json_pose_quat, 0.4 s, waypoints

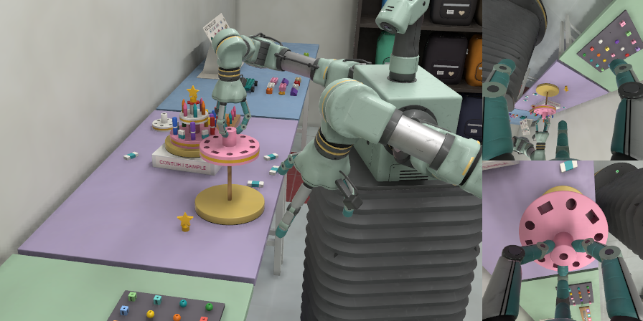R 425 -205 251, 0 1 -100, -52 86 1, 31, tips 0 -21 145, 19 12 145, -22 13 146. L 323 380 342, 17 -39 -91, 61 76 -22, 142, tips 0 82 147, 71 -41 147, -71 -41 147. Base. Camera 508 1228 831, -7 -90 -43, -100 8 1
{"right": {"position": [0.425, -0.205, 0.251], "rotation": [0.003, -0.269, 0.963, 0.004], "gripper": 0.031, "thumb": [0.000, -0.021, 0.145], "index": [0.019, 0.012, 0.145], "middle": [-0.022, 0.013, 0.146]}, "left": {"position": [0.323, 0.380, 0.342], "rotation": [0.144, 0.306, 0.927, -0.164], "gripper": 0.142, "thumb": [0.000, 0.082, 0.147], "index": [0.071, -0.041, 0.147], "middle": [-0.071, -0.041, 0.147]}, "base": [0.000, 0.000, 0.000]}

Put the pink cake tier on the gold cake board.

{"right": {"position": [0.425, -0.205, 0.230], "rotation": [0.003, -0.268, 0.963, 0.004], "gripper": 0.016, "thumb": [0.000, 0.002, 0.133], "index": [-0.012, 0.000, 0.125], "middle": [0.009, -0.005, 0.125]}}
